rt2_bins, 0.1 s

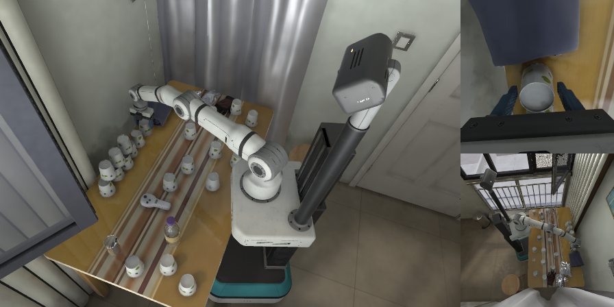R 616 -490 57, 0 0 -100, -95 30 0, 71. Base. Camera 281 649 1297, -8 -61 -79, -100 1 9

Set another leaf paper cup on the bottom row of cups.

0 126 129 140 128 128 128 90 128 128 128
